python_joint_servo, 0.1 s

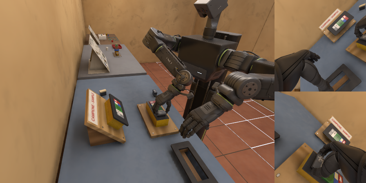R joints 106 -10 -115 91 73 -81 123, 467 120 87, 0 -1 -100, 95 -31 0, 39, tips 12 12 105, 19 63 106, 5 63 105, -8 36 47, -19 35 42. L joints 115 77 -112 110 -92 55 -166, 510 327 177, -1 0 -100, -93 36 0, 81, tips 13 10 103, 18 -89 104, 3 -90 105, -11 -90 102, -24 -88 86. Torso joints 696. Base. Camera 888 514 539, -49 -71 -51, -84 54 4
right.servo_j([1.855, -0.183, -1.999, 1.592, 1.269, -1.416, 2.145])
right.gripper.move(0.039)
right.move_thumb(0.012, 0.012, 0.105)
right.move_index(0.019, 0.063, 0.106)
right.move_middle(0.005, 0.063, 0.105)
right.move_ring(-0.008, 0.036, 0.047)
right.move_little(-0.019, 0.035, 0.042)
left.servo_j([2.015, 1.344, -1.950, 1.928, -1.607, 0.961, -2.894])
left.gripper.move(0.081)
left.move_thumb(0.013, 0.010, 0.103)
left.move_index(0.018, -0.089, 0.104)
left.move_middle(0.003, -0.090, 0.105)
left.move_ring(-0.011, -0.090, 0.102)
left.move_little(-0.024, -0.088, 0.086)
torso.move(0.696)
base.move(0.000, 0.000, 0.000)

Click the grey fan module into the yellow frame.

right.servo_j([1.853, -0.184, -1.999, 1.592, 1.268, -1.415, 2.147])
right.gripper.move(0.042)
right.move_thumb(0.012, 0.010, 0.105)
right.move_index(0.019, 0.066, 0.106)
right.move_middle(0.005, 0.066, 0.105)
right.move_ring(-0.008, 0.035, 0.048)
right.move_little(-0.018, 0.035, 0.042)
